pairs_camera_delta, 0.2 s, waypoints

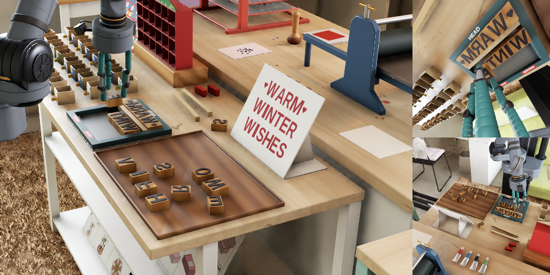R -247 -122 1795, -10 80 60, 41 58 -71, 47. Base. Camera 766, 1 -90 -44

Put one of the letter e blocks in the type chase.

position x=-7 y=+1 z=+10 rotation rx=+0.5 ry=-1.8 rz=-0.8 grip=-4
